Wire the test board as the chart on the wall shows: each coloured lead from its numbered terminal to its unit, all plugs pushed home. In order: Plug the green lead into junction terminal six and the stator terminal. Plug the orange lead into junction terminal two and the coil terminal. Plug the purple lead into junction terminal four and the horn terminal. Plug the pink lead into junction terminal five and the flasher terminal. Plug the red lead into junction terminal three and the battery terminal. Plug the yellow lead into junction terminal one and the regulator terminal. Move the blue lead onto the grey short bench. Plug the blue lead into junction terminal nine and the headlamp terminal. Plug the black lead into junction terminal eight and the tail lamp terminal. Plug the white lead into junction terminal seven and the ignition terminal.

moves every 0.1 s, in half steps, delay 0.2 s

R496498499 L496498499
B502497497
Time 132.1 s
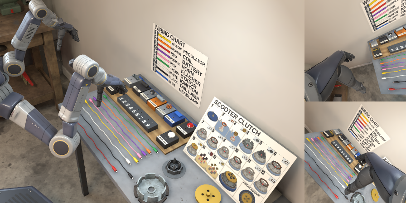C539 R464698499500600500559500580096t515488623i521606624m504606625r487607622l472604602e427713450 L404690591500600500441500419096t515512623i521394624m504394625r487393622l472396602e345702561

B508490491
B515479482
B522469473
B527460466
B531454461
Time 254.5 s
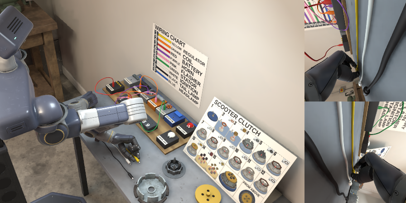C539 R491775487553554435580495560001t513536625i515560627m507544574r490540566l479539560e489693473 L420775584455554571418506444001t513464625i515440627m506456574r490460566l479461559e346760522

Rt503515495i503483493r500500497l501500497 Lt503485494i503518492r500500497
Rm500500497 Li503518493m500500497l500500497
Rt502512496m500500497r500500497l501501497 Li503519493m500500497r500500497
Rm500500497r500500497 Lt502487496m500500497r500500497l501499498
Rt502511496m500500497l500500498 Lt502488496i503518494m500500497l501499498
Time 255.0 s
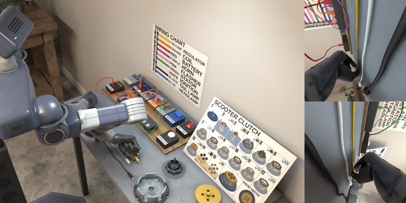C539 R491775487553554435580495560000t514538624i515560626m507544571r490540563l479539557e489693473 L420775584455554571418506444000t514462624i515440626m506456571r490460563l479460557e346760522

R495500496t502509497i503485495m500500497r500500497l500500498 L496500499t502490497i503517495m500500497r500500497l501499498
R492492497t502508497m500500497l500500498e499490504 L495490496i503516495m500500497l500500498
R494472500503500503500i502487496m500500497r500501497l500501498e503472497 L495470496494500498500t502491497i503515495m500500497r500499497l500500498
R495448502506498506500t501507498i501491497m500500497l500501498e512454479 L495448496492500493500t501492498i501510497m500500497l500500498
R494426511515496511500t501504499i500495498m500501498e515430461 L491424495486500487500t501495499i500506498e505496504
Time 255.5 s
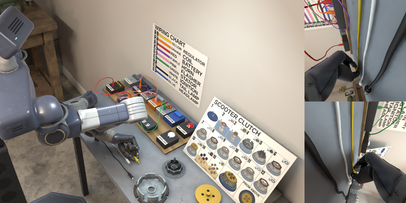C539 R491774487552555435580496560000t514536624i517558626m507544566r490540559l479540553e489693474 L420773584455555570418505443000t514463624i516442626m506456566r490460559l479460554e346761522

R491412520524494517500m500500501r499501500l500500501e513412443 L490404492480500478500m500500501r499499500e532508519
R488404530525492519500t501505499m500500502r499501502e508410433 L493394496477500475500t501493498r499499501l500500501
R483400537526490517500t501506499m500499503e500416432 L498392499477502473500i501508498
R481404549526490515500t500507498i501494498e495428441 L506394506479502474500t502491497i502509497
R481412561526490517500t500508497i501493498e491446451 L513402511479502474500i502510497
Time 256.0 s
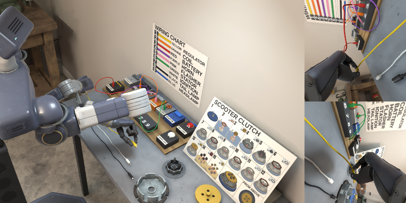C539 R488752493547573449577495564001t515535624i516558625m507544566r490541559l478541553e492673462 L419750582467573560419510443001t514464625i516442626m506456566r490459558l479459553e353762526

R480420571526490517500t500509497i501492498m500501499r500500499e502484458 L525412521479504476500m500500499r500499499
R479428575526490517500i502491497m500501498r500501498l501500499e505508472 L533424532479504476500l500500499
R482442578524490517500t501509498i502490497m500500497l500500498 L545436543478504478500t501493498i501507498
R486454584522490516500m500500497r500501498l500501498 L553444550480504478500m500500501r500501501l501500500
R486466590521490518500t501509498i501492498r500501498 L558454553479504480500l501500501
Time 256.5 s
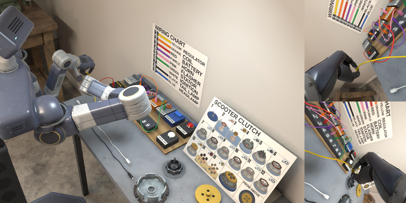C539 R483730513537589474571491570000t514536624i516558626m507545566r490542558l478541553e492663449 L426727588488589545420518443001t514465625i516443626m506455565r490458558l478459553e381757547

R486476592521488520500t501508498i500493498e503520522 L562466555479504480500m500501502r500501502l501500502
R487484595519488519500m500500501r501500500e503522528 L565476556477506482500t501492498i501509497r500500501l500500501
R489488595518488521500t501509497i501491497r500500501e501528534 L569484559476506483500t501491498m500500499r500499500
R490496598517488525500m499500500r499500500e503538535 L572496562476504483500t501490497i501510496r500499498l500500499
R493506601519490525500r499500499e502544539 L576510562475504485500t501488497i501511497m500499498l500499498
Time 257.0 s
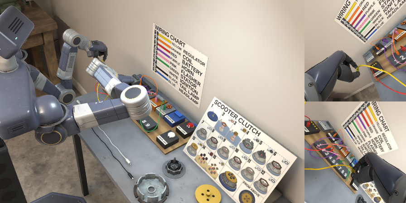C539 R479723539522597494566490575000t514536625i516558626m507544564r490543557l478542551e492667455 L444717602505597524420519443000t514465625i516443626m506456567r490459560l479459554e398744561

R494516597518490527500m500501499e500548538 L573522559473504487500m500499498r500499497
R494524591518488529500e499556534 L565532556471504486500t502489497m500500498l500499498
R494532580517488531500e499564527 L558544553468504487500i502511496m500500498
R493538571516490533500e496564524 L553554550468502489500e513480511
R496544560516492533500 L545564541470502490500
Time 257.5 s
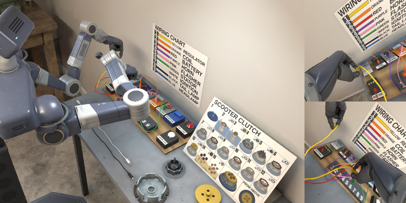C539 R476726566495599510559495580000t514536624i516558626m507545563r489543556l478542551e492679465 L464722618518598497420513442000t514464625i516443627m506455564r490457557l478458552e404735567

R502550551517492531500 L539570534470502490500
R503554541517492531500 L530572529470500488500
R500560532517492531500 L525576521470500488500
R499562521516494527500 L516576516474500489500
R502562513513496519500e484562497 L509574510482498492500
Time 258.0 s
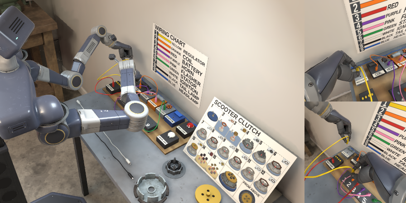C539 R475741583462589523552501585000t514536624i516558626m507545563r489543556l478542551e490701470 L477741627528589464419502442000t515464625i516443626m506455563r490457556l478458551e406730572

R499554508509496511500t501507498i501493498e487542502 L502564505491498497500
R495542502m500499501r500500501 L500548500
R494524498 L501526498t501490497i501510497r500500499
Rt502505499i501494498m500499502r500500502l501499501 L499510496t501492498i501507498r499500500
R499500497m500500503r500499502l501499502 Lt501493498i501506498m500500502r500501502l501501502
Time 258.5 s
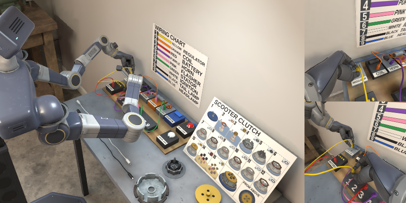C539 R474753586452583527550500587000t514536624i516558626m507545563r490543557l478542551e487711470 L478755629532584455419499441000t515464625i516443626m506455563r490457556l478458551e404731572

Rr500499502l501499502 Lm500501503r500501503
Rm500500502r500499502l501499502 Lm500501504l501501503
Lr500501502
hold
hold
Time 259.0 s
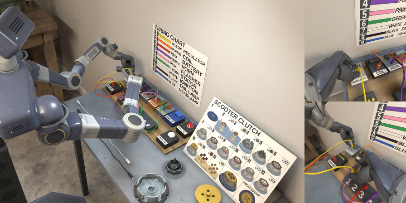C539 R474754586452584527550500587001t515535625i516558626m507544567r490541560l479540554e487712470 L478755629532584456419500441000t514464625i516442626m507456567r490458559l479459554e404732572

hold
R503508499497500503500
R504518499494500506500
R501518498
R499512497
R501506492
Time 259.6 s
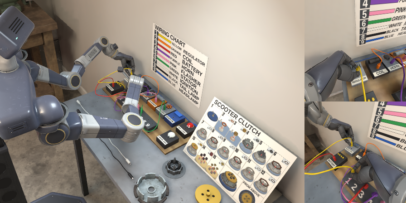C539 R475756586450583525550504587001t515535625i516558626m507544567r490541560l479540554e486713471 L478755629532584456419500441000t514464625i516442626m506456567r490459560l479459554e404732572

R502502488
R503500486
R502500488
hold
R499498497
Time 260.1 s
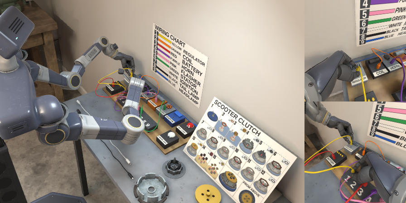C539 R476758584450583525550504587001t515535625i516558626m507544567r490541560l479540554e486714470 L478755629532584456419500441000t514464625i516442626m506456567r490459560l479459554e404732572

R497498503
R495496509
R495494509
R497494503
R498494499
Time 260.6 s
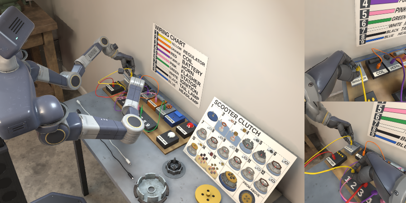C539 R475757585450583525550504587001t515535625i516558626m507544567r490541560l479540554e486714470 L478755629532584456419500441000t514464625i516442626m506456567r490459560l479459554e404732572

hold
hold
hold
R498500499 L499504497
R496502499 L497510497499500502500
R497504497 L497510497
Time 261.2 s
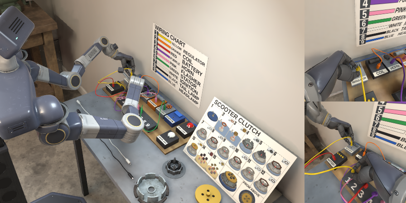C539 R475757586450583525550504587001t515535625i516558626m507544567r490541560l479540554e486714471 L478755629532584456419500441000t514464625i516442626m506456567r490459560l479459554e404732572

R497506497 L499508497
R499506497 L499508497
R499506497 L499506497
hold
hold
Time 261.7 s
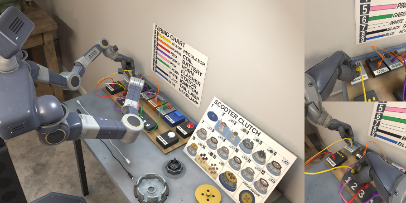C539 R475758586450583525550504587001t515535625i516558626m507544567r490541560l479540554e485714471 L478759629531584456419499441000t515464625i516442626m506456567r490459560l479459554e404732572

hold
R499504497t500507498i501493498 L498504499
R501506498t501512496i502489496 L498508499t500489497i502511497
R501514498t502518493i503483493m500500499r500501499l500501499 L496516499t500486495i502514495m500499498r500499498l500500499
R501522496t502524490i504477490m500500498r500501498 L496524499t500483494i502517494l500499498
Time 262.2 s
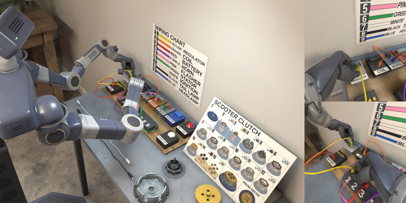C539 R475759586450583525550504587000t515535625i516557625m507544567r490541560l479540554e485715471 L478759629531584456419499441000t515464625i516442626m506456567r490459560l479459554e404732572

R499524496t502525490i504476490m500500497r500501497l500501498e496506499 L496526499t501481493i503519493m500500497r500499497
R499524496l500501498 L499526497t501478491i504521491m500500497l500499498
R499520497i504476489m500501498r500501498 Lt501476490i504523490r500499498
Lt501474489i504525488
R496506499 L499508497l500500499
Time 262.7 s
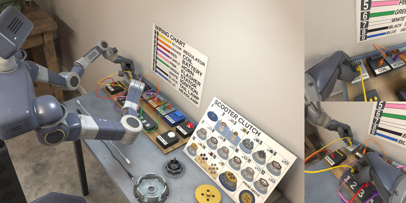C539 R475761586450583526550503587000t516536624i517556626m507544564r490542557l478542552e485716471 L478761629532584456419500441000t516464625i517443626m507456564r490458557l478458552e403732572

R496498501 L501498496t500474489
R496498501 L501498496
R496498499500500500500
hold
Rt502522491i504480491r500500499l500500499
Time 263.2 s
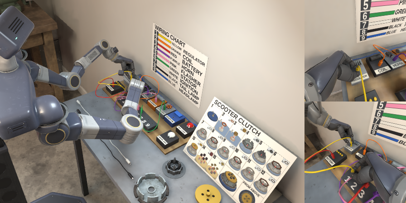C539 R475761586450583525550504587000t515536624i516556625m507545563r490543556l478542551e485715471 L478761629531584456419499441000t515464625i516444626m507455563r490457556l478458551e403732572

Rt502518493i503483493 Lt501480492i503519492
R498498499t501513496i502489496m500499502r500499501l501499501 L499498497t500493498i501506498
R500496500t500503499i500498499m499498507r500496504l501498506 L499496497t500501500i500499500
Rt500496500i499505500m499499507r500498509l501498505 Lt500502500i500498500
Rt500495500i499506500r500499506l501498507 Lt500503500i500497500
Rt500495500i499506500m500500502r500500505l500499504 Lt500504500i499497500
Rm500500502r500500504 L499496497t500504500i499496500m500499503r500501502l501502504
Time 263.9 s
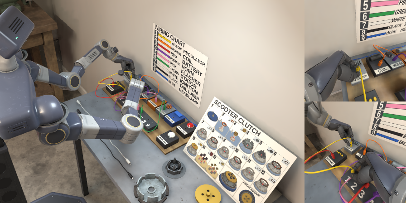C539 R475761586450583525550504587001t515534625i516558625m506543569r490540560l479540555e485715471 L478761629531584456419499441002t514466625i516441626m507455563r490457556l478458551e403732572

Rt500499500i500501500m500500502r500500505l500500501 Lt501502500m500501505r500502506l500501503
Rt500501500m500500502 Lm500503506r500501504l501502506
Rm500500502r500501503 Lm500501506r500501503
Lr500500502l500500503
Rm500500502 Lm500499504l500500502
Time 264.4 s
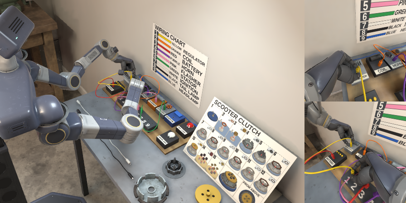C539 R475760586450583525550504587008t515530625i515563625m506544572r490540568l479539559e485715471 L478761629531584456419499441008t515470625i515437626m507457567r490459561l478460554e403732572

R499492496 L497490501r500500502l500500502
R504484493r499500500 L494476506r500500502
R510472489r500500499 L492458510501498503500m499500502r500500502
R513458486 L492442512502492505500r500500502l501500501
R516448478500504500500r500500498e517474482 L490428509506482508500
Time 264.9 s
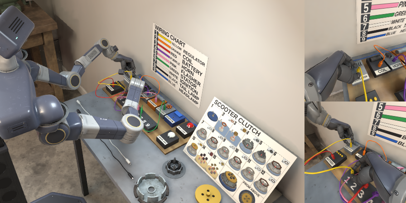C539 R476758586450583525550504587007t515531625i515563625m506544575r490541569l479539559e486714470 L477757630531584456419498441008t515470625i515437626m507457573r490459564l478461559e404730573

R519442468500506500500e520470471 L495422502509474511500r500501501
R521442456500510500500e522472459 L506428496510470514500r500501501
R521446446503514499500 L516440491509470516500
R524450430501516498500 L522456486510470514500
R526454416500514500500 L523472482508472513500
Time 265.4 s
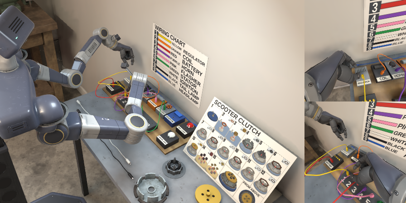C539 R481744578452583529556503583007t515531625i515563625m506544575r490541567l479539559e492707460 L477739633530590468434496425008t515469625i515437626m506457574r490460566l479461560e408727572

R524464405500512500500e511488411 L525486483507476511500
R521472400500510500500e505490405 L524494485508480509500
R524478398500508500500e496498401 L522502486508482509500
R526484399500508500500e487504407 L519506487506482508500
R527488401500508500500e480506409 L517510489504484508500
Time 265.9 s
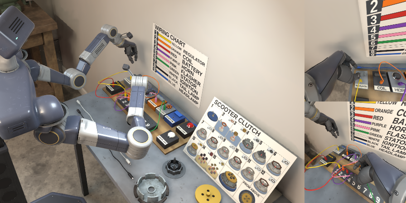C539 R488734557457583535565502576007t515531625i515563625m506544575r490541567l479539559e494704440 L483734630527594480452495412008t515469625i515437626m506457574r490460566l479461560e412726568

R527494401500508500500e473510413 L514512490504484508500
R527494401498506499500e466510413 L513514492506486508500
R527494401500506500500e460512419 L510518495506486508500
R527492401500508500500e455512421 L510520497504484506500
R528492400500508500500e450510428 L510520497504484506500
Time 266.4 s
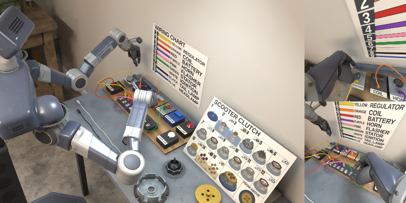C539 R496732529460583539571501570007t515531625i515563625m506544575r490541567l479539559e488706414 L488737627521597489467496406008t515469625i515437626m506457574r490460566l479461560e415725565

R528498400498506499500e447512433 L507522498504486506500
R529504402498506499500e444516441 L506524500506486506500
R528504406500508500500e443518449 L506528502504486506500
R527502408501508498500e445514456 L503526503502490505500
R523504415499508497500e451510464 L501524503503494503500
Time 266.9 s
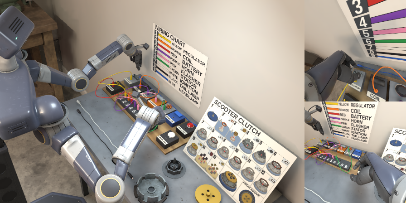C539 R505731502464583541576501565007t515531625i515563625m506544575r490541567l479539559e473709393 L491744627516599496481499402008t515469625i515437626m506457574r490460566l479461560e417724563

R519506426500506500500e458510473 L499522502
R513506443500504500500 L496518501
R511504461500504500500 L496512501
R504502482 L497506501
R499500496
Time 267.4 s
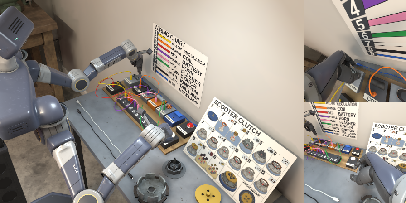C539 R512733479468583545581500559007t515531625i515563625m506544575r490541567l479539559e458714383 L492750627514599499486500401008t515469625i515437626m506457574r490460566l479461560e417725562

hold
L496498501
hold
hold
L496498501
R497498503 L495498502
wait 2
